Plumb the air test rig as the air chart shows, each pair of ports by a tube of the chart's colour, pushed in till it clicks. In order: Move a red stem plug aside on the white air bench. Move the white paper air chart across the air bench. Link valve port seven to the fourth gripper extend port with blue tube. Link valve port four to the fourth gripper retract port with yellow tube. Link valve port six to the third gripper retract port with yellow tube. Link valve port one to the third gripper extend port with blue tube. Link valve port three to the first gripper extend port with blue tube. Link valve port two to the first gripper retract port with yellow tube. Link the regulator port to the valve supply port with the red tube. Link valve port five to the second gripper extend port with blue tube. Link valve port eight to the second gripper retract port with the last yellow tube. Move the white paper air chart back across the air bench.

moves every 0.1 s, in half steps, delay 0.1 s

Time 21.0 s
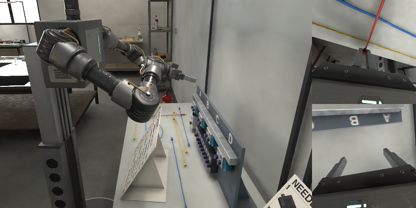C522 R541579531586536536462500592110e487578437 L456679641450586488524500403011e457571668

L479498431500464502500
L491500430498464502500
L501500434498466500500
L505500438500466500500
L511498437500466500500e496504500
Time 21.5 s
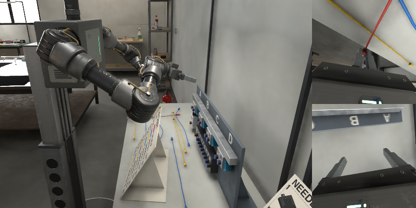C522 R541580531586536536462500592110e487578437 L452679625456586473552500415011e453573669

L513500437498466500500
L517498437498466500500
L519500439500466500500
L523500439500466500500
L525500439500466498500
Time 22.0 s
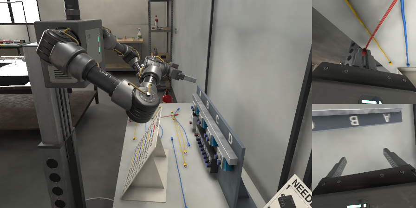C522 R541580531586536536462500592110e487579438 L456679610465585462575501433011e452575668

L529500435500464498500
L533502434500466500500
L539504428500466500500
L543508426500468500500
L545516430500472500500
